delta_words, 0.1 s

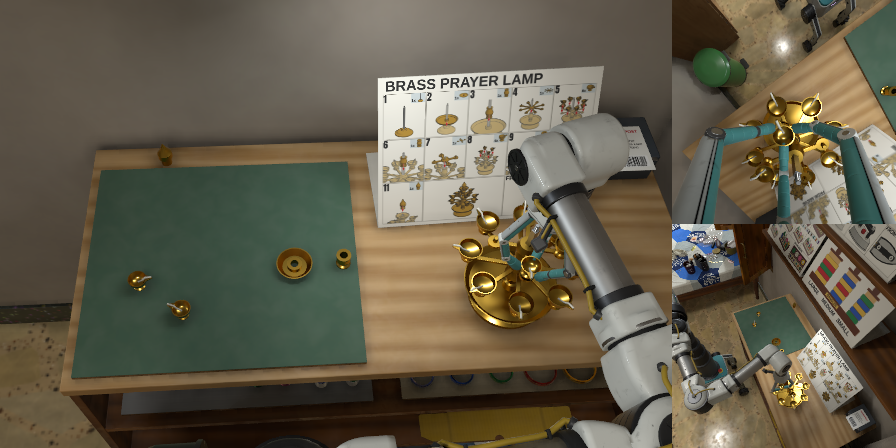R 339 979 578, 0 100 0, -47 0 88, 27, tips 0 -21 199, 17 10 198, -17 10 199. Base. Camera 1183, 2 83 55, 100 -3 0

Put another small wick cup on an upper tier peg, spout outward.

R right 1 down 4 close 15t500508498i492495497m509495497 B500500500
